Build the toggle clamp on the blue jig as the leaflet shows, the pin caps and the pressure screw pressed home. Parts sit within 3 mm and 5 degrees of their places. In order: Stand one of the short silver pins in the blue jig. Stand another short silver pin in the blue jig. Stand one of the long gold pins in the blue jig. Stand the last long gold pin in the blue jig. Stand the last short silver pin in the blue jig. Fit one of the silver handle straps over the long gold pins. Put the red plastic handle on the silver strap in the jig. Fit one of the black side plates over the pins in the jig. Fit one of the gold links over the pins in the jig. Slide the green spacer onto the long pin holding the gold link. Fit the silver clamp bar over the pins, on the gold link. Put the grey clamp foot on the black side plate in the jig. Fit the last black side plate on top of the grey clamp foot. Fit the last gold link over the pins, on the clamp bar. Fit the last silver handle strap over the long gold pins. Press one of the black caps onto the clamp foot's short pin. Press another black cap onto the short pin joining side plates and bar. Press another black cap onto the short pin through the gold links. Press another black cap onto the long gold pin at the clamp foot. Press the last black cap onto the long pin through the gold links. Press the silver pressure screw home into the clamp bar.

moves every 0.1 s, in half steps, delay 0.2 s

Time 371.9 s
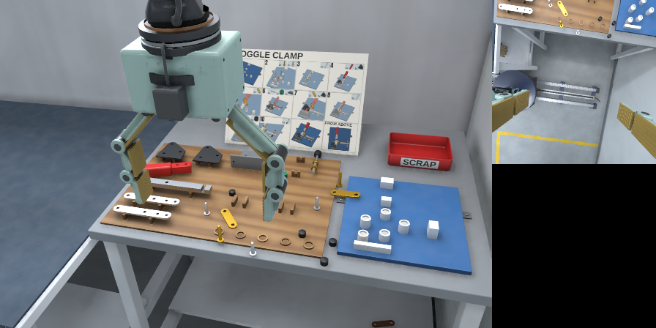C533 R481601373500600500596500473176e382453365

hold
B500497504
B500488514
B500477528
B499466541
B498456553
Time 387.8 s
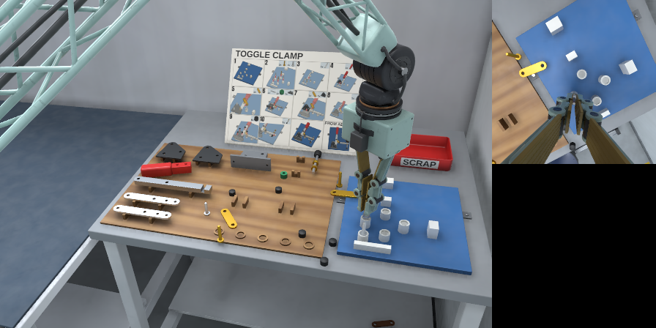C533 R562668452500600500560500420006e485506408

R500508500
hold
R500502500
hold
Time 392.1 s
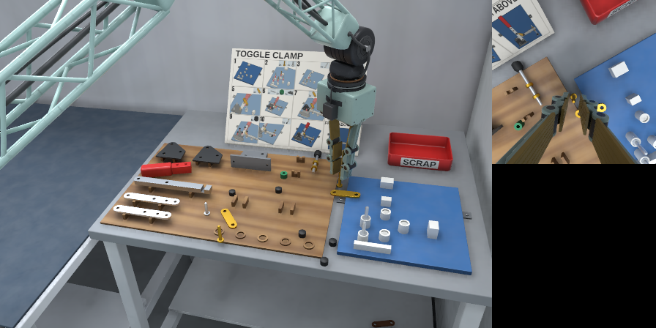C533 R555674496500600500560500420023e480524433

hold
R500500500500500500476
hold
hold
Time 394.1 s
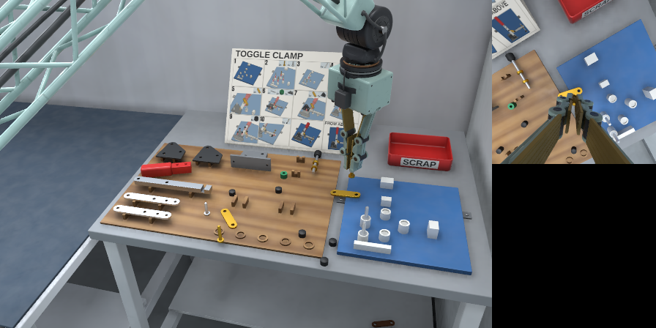C533 R560657477501600501560500420006e480506417

R528494408
R524500419
R521508431
R517514440
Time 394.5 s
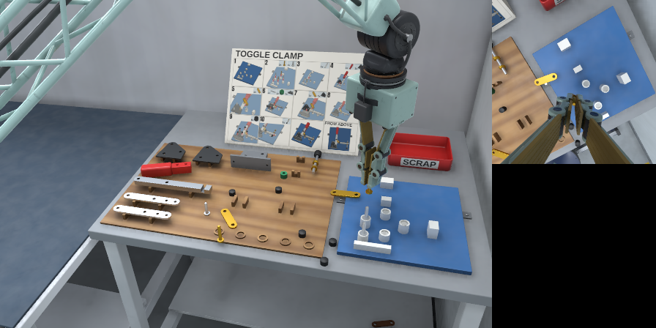C533 R566655456500600502560501420006e483502405

R514524453
R513532462
R507538474
R504538485
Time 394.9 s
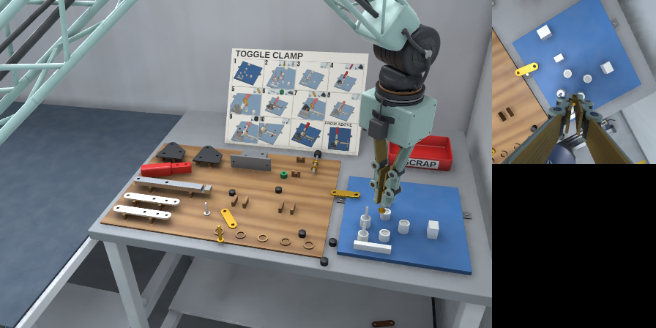C533 R570659444500600501560501420006e487503400

R501528493
R501518497
hold
hold
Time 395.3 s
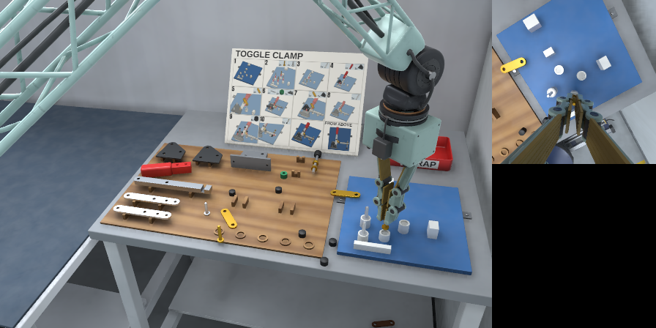C533 R570666440500600500560500420006e489506400

hold
R500500500
hold
R500502500
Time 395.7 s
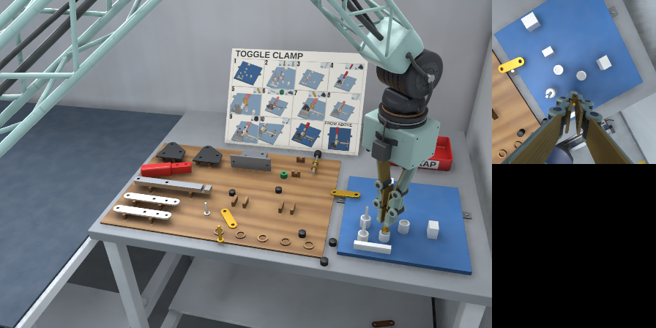C533 R570666440500600500560500420006e489506400

R501506502
R501508502
R500508500
R500508500
R500508500
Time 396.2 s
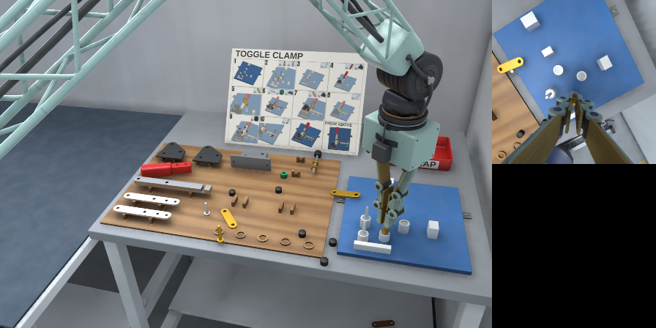C533 R570668441500600500560500420006e490507400

R500506500
hold
hold
R500500500500500500511
